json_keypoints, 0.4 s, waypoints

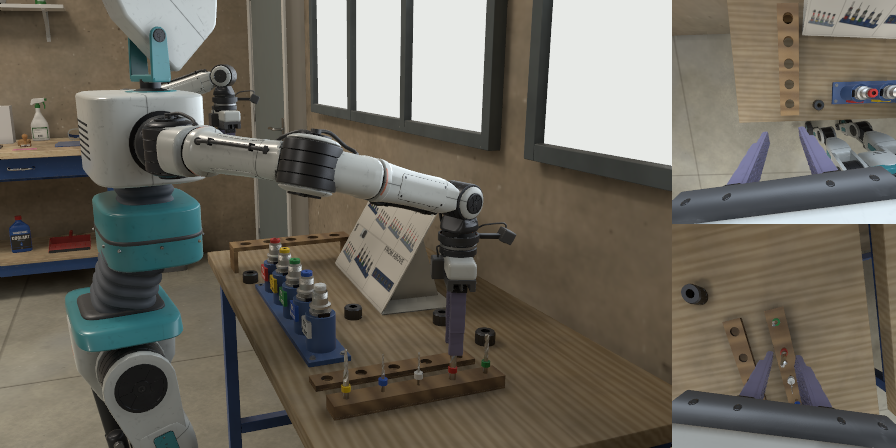R 468 -497 97, 0 0 -100, -50 -87 0, 40. L 350 409 293, 0 0 -100, -2 -100 0, 54. Base. Camera -201 -1365 580, 44 87 -24, 89 -45 -1
{"right": {"points": [468.0, -498.0, 216.5, 482.5, -471.5, 96.6, 452.5, -523.3, 96.5]}, "left": {"points": [350.0, 409.2, 413.4, 349.2, 372.1, 293.4, 350.8, 446.2, 293.4]}, "base": [0.0, 0.0, 0.000]}

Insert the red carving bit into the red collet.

{"right": {"points": [467.2, -497.1, 171.7, 481.9, -471.3, 51.6, 451.8, -523.1, 51.8]}, "left": {"points": [349.9, 409.1, 413.5, 349.2, 372.1, 293.5, 350.7, 446.2, 293.5]}}
